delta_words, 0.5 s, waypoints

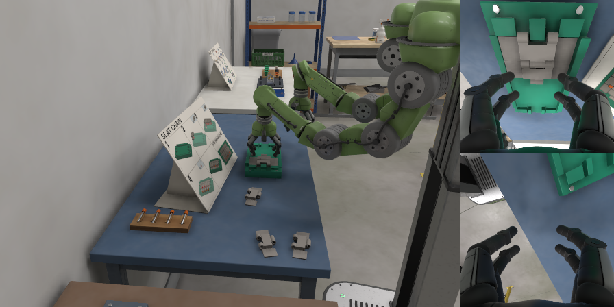R 293 583 1479, 0 100 0, -88 0 48, 63, tips 18 -40 147, 18 40 146, -18 40 146, -18 -40 146. L 126 606 1300, 4 97 25, -99 1 13, 70, tips 18 41 147, 18 -45 146, -18 -39 147, -18 39 146. Base. Camera 672, -1 43 90, 100 2 0

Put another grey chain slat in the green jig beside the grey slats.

R right 0 tipaway 0 open 1i500500500m500500500r500500500 L left 16 up 22 near 92 cw 37 close 5t500499500i500504500m500499500r500500500 B500500500
